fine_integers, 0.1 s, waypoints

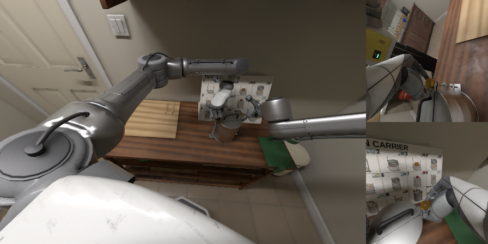R 656 -83 176, 11 33 -94, 94 -33 0, 14, tips 15 29 134, 17 71 136, 7 48 68, -11 46 60. L 576 45 177, -12 -33 -94, 94 -35 0, 14, tips 15 -30 134, 17 -72 135, 7 -48 68, -12 -47 60. Base. Head 25 51. Camera 126 32 659, 57 27 -78, 43 -90 0
65554,-8319,17575,-23716,-16777,-4176,1419,1506,2920,13399,1668,7111,13566,736,4807,6812,-1094,4628,6026,57572,4535,17703,23836,16623,-4280,1429,1515,-2967,13386,1656,-7209,13545,736,-4822,6813,-1154,-4682,6034,0,0,0,4404,8898

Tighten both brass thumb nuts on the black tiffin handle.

65609,-8273,17531,-23202,-17361,-4073,1911,1406,2469,13399,1668,7617,13566,735,4761,6964,-1093,4579,6172,57580,4543,17669,23334,17227,-4203,1882,1415,-2568,13386,1657,-7655,13545,730,-4727,6960,-1156,-4636,6185,77,-39,-7,4360,8859
